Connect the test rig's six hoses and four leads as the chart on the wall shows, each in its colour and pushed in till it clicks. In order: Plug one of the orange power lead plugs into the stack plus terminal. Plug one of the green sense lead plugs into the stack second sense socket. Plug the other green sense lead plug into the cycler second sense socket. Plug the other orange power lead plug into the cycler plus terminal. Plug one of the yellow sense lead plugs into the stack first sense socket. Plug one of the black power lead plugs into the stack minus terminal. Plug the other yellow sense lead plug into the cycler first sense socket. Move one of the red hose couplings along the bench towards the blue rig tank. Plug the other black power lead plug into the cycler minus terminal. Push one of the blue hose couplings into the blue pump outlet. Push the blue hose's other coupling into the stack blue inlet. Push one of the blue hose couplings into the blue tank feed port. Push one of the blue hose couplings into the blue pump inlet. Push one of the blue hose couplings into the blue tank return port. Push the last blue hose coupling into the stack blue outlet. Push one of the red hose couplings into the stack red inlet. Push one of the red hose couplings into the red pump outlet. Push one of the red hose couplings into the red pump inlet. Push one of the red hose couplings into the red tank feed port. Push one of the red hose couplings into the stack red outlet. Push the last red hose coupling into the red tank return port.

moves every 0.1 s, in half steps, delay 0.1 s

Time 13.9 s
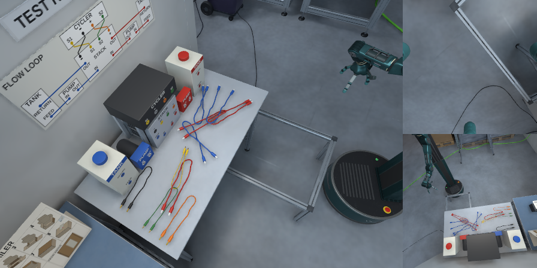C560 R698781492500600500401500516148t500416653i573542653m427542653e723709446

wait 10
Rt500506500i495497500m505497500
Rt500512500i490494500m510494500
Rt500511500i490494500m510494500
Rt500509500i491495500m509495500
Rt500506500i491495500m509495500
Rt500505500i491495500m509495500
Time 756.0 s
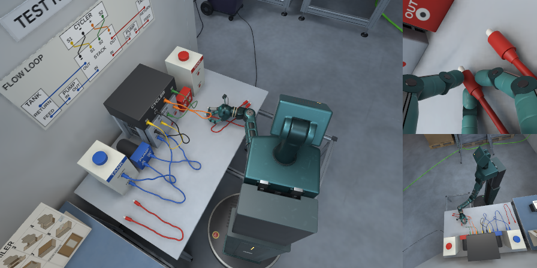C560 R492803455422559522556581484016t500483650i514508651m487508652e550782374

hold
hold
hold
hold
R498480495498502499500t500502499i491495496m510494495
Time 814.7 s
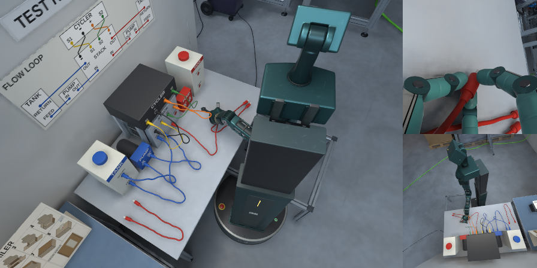C560 R505800463503558581587458526013t500488651i516509651m488507651e569764379

R483488494507448486500t499512494i489492494m514486490
R479496494511440483500t499512494i489492494m514486490
R477496494513438483500t499514492i486490492m516485488
R477496494514438486500t499516491i483489490m518484486
R479496494518438487500t499518489i481488488m520483484
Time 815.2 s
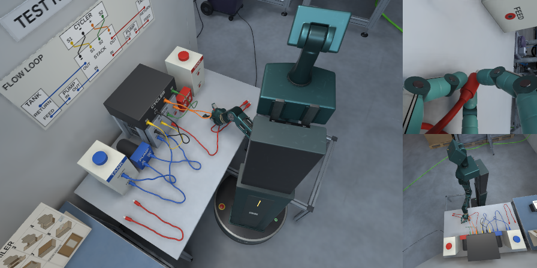C560 R499797461471553580559444559013t500488651i516509651m488507651e570763376

R479498494519438490500t499518489i481488488m520483484
R476498495519440490500t499518489i482488488m520483484
R465496498518442492500t499518489i482488488m520483484
R451498501517450496500t499518489i482488488m520483484
R434500505511466498500t499516491i485489491m518484487
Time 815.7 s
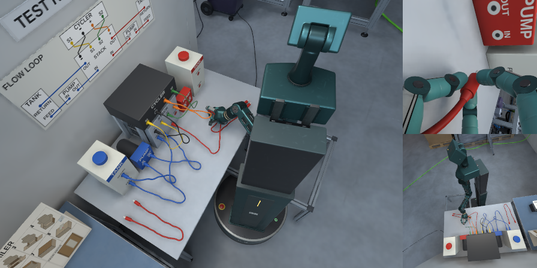C560 R491796459436545562518430569012t500488650i515509651m489507650e567764379

R420502509505482498500t499512493i490492494m513486490
R417504512501492498500t499513493i488492493m514485489
R424504515500498500500t499515491i486490491m516484487
R440504518t499518490i483489489m519483485
R453502519i477487485m522487485
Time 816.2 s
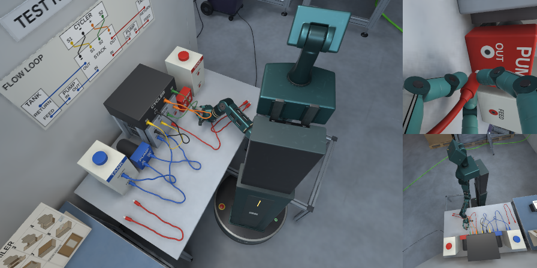C560 R471797462429543556509427568012t500488650i516509651m489507650e557763391

R474500514
Rt500515492i481489488m520489488
Rt500512494i485491491m515491491
hold
hold
